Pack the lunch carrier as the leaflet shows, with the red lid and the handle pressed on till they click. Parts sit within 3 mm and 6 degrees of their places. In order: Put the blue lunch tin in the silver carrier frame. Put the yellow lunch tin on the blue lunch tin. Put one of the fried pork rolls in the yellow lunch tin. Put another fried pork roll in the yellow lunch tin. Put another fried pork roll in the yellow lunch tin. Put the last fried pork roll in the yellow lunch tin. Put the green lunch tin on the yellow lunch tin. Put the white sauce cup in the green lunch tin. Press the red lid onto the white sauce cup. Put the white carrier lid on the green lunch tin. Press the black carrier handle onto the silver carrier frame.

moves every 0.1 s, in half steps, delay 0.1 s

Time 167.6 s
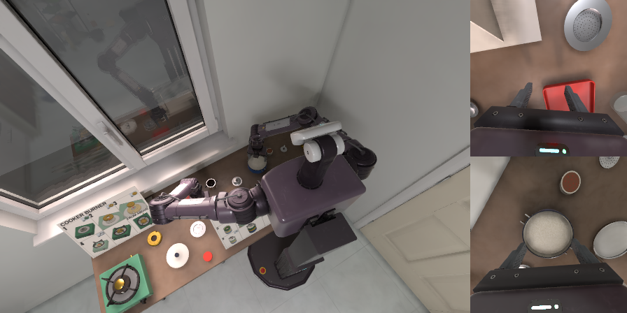C558 R512816431500600500597500474092e571704415 L427826361500600500403500476066e419699312

R502512501500498500500
R502526501500496500500
R504538501500496500500
R502542501499496502500
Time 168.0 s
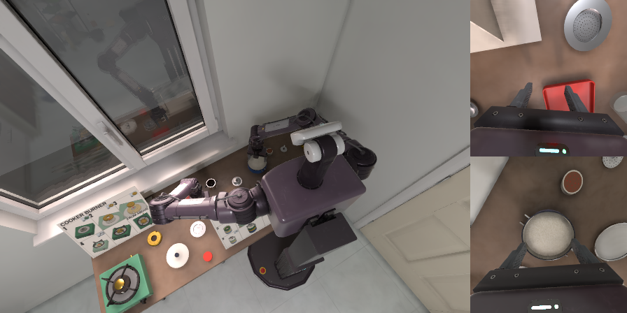C558 R511819431501600500597499475092e569706414 L427826361500600500403500476066e419700312

R502538499
R504526499502500501518
R502512499
R502504499
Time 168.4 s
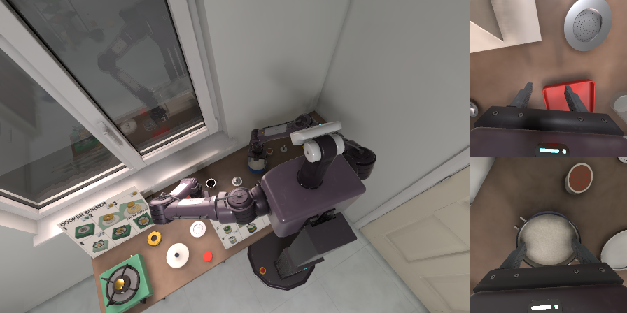C558 R511827432500600500597500477092e567712411 L427826361500600500403500476066e419700312

hold
hold
hold
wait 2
R503480497
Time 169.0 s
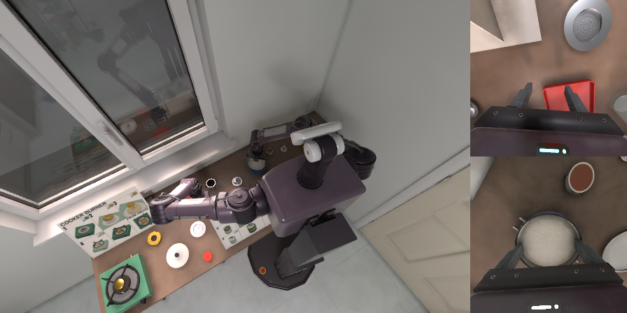C558 R511828432500600500597500477104e567712410 L427826361500600500403500476066e419700312

R505460497500502500500
R508448500500512500500
R515444498499524502500
R530440496499532502500e543462526
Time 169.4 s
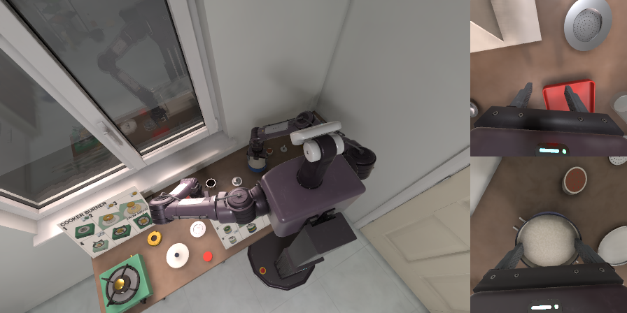C558 R512822432500600500596500473104e570708413 L426826361500600500403500476066e419700312

R547438496500534500500
R555440494500536500500
R555442494500536500500
R551448495500536500500
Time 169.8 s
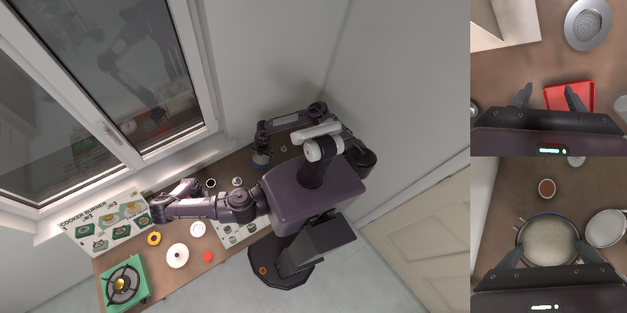C558 R521809431500600500586500449104e583700419 L427826361500600500403500476066e419699312

R547452496498536499500
R542454497498536499500
R538456496500536500500
R534458497500536500500
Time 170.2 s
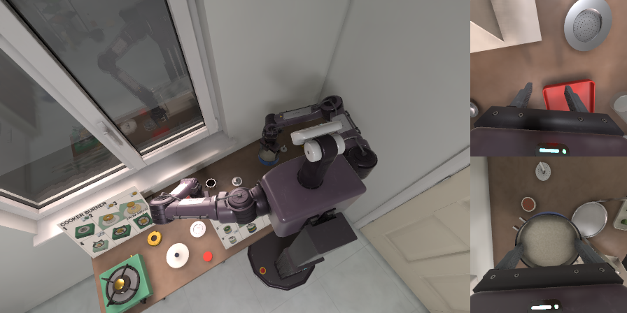C558 R531799430500600500569500427104e596695422 L427826361500600500403500476066e419699312

R530460496500536500500
R528462497500536500500
R528464497500536500500e523484500
R525464499498536499500
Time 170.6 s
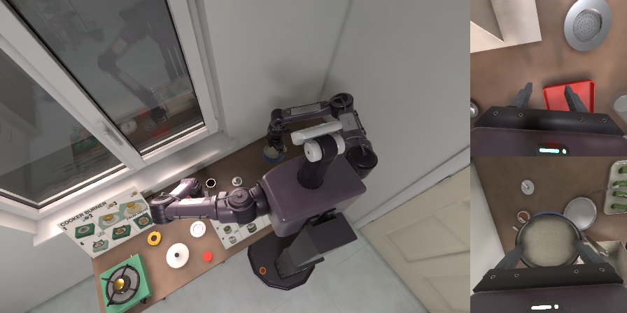C558 R537790430500600500545500411104e605693422 L427826361500600500403500476066e419699312

R525464499498536499500e519476499
R523466498500536500500e517462498
R524468496500536500500e511456497
R525470499500536500500e514470495
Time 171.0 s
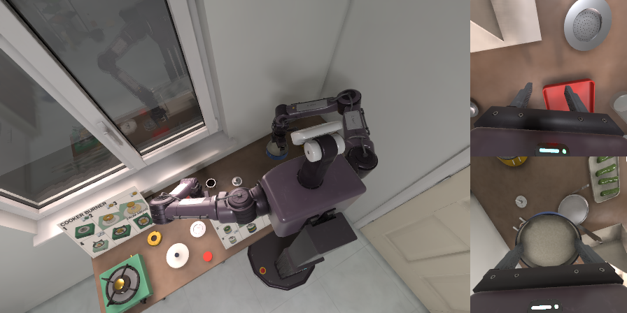C558 R542783430500600500519500402104e611687421 L426826361500600500403500476066e419699312

R525470499500536500500e518476495
R524472496500534500500e516474494
R523476498500530500500e516478494
R517482498500522500500
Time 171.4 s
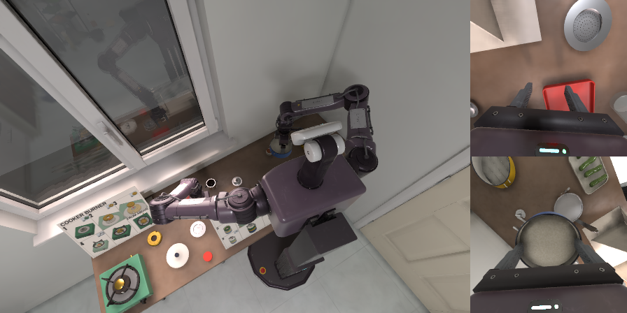C558 R547777430500600500491500400104e615680420 L427826361500600500403500476066e419700312

R513488499500514500500
R507492498500508500500
hold
R502496499
